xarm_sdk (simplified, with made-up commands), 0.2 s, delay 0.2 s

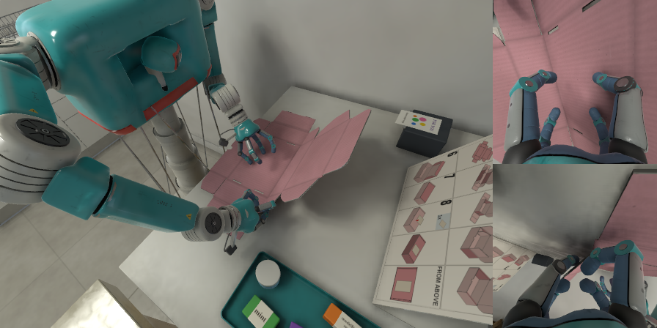R 527 -106 35, 20 72 -66, -78 52 34, 6, tips 0 0 123, 19 0 91, 0 19 91, -19 0 91. L 404 57 34, 64 -13 -76, -66 -59 -46, 72, tips 0 42 123, 43 0 123, 0 -43 123, -43 0 123. Base. Camera 720 -349 605, -45 47 -76, 80 59 -11
right.set_servo_cartesian([526.8, -106.2, 35.4, 152.7, 41.9, -142.9])
right.set_gripper_position(37)
right.move_thumb(0.0, 0.1, 123.4)
right.move_index(19.1, 0.0, 91.1)
right.move_middle(0.0, 19.0, 91.1)
right.move_ring(-19.2, 0.0, 90.9)
left.set_servo_cartesian([403.8, 56.9, 34.3, -149.1, -27.5, -63.7])
left.set_gripper_position(488)
left.move_thumb(0.0, 42.4, 123.1)
left.move_index(42.8, 0.0, 123.3)
left.move_middle(0.0, -43.3, 123.2)
left.move_ring(-42.9, 0.0, 123.2)
base.move(0.0, 0.0, 0.0)

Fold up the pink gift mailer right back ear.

right.set_servo_cartesian([511.7, -106.6, 44.1, 151.9, 48.5, -141.5])
right.set_gripper_position(39)
right.move_thumb(0.0, 0.0, 122.9)
right.move_index(19.5, 0.0, 91.5)
right.move_middle(0.0, 19.1, 91.0)
right.move_ring(-19.5, 0.0, 90.5)
left.set_servo_cartesian([404.0, 57.8, 27.6, -149.0, -27.2, -63.8])
left.set_gripper_position(528)
left.move_thumb(0.0, 48.5, 123.8)
left.move_index(42.7, 0.0, 123.3)
left.move_middle(0.0, -42.8, 123.3)
left.move_ring(-47.9, 0.0, 124.0)
